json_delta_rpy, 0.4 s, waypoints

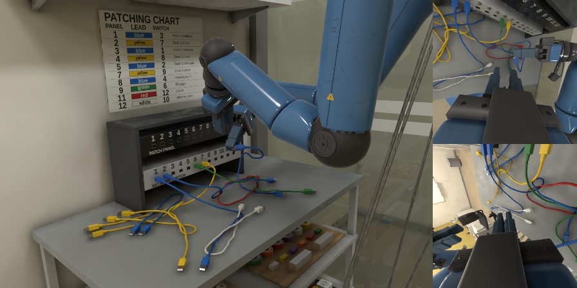R 537 -10 178, -11 73 -68, 22 -65 -73, 7. L 474 90 265, 38 -48 -79, -7 -87 49, 24. Base. Camera -139 761 437, 67 -70 -24, -73 -69 -4

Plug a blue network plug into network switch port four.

{"right": {"position": {"x": 22.1, "y": 4.3, "z": 23.4}, "rotation": {"roll": 5.7, "pitch": 1.5, "yaw": -17.7}, "grip": 0.00}, "left": {"position": {"x": 25.5, "y": -54.3, "z": -20.2}, "rotation": {"roll": -6.0, "pitch": 0.5, "yaw": 4.6}}}
